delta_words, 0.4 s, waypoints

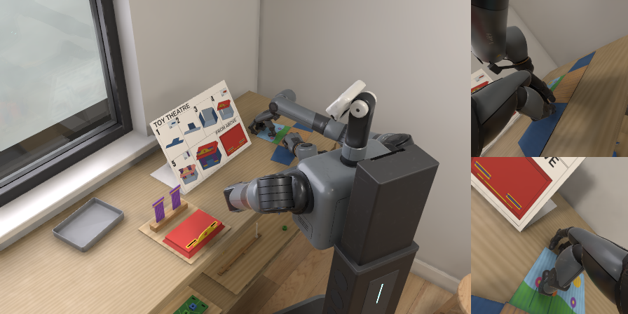R 127 1194 1708, 8 100 -4, -88 9 48, 29, tips 17 16 108, 27 78 109, 6 44 75, -13 40 67. L 240 1176 1581, -13 86 49, 24 50 -83, 3, tips 17 -40 123, 25 -59 125, 6 -59 125, -13 -40 67. Base. Camera 1196, 0 61 79, 100 0 0

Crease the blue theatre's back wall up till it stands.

R right 6 down 3 near 1 tipaway 0t500500500i500500501m500500500r500500500 L left 1 down 10 away 3 tipnear 1 open 19t501519503i500500500m500500501r500500500 B500500500
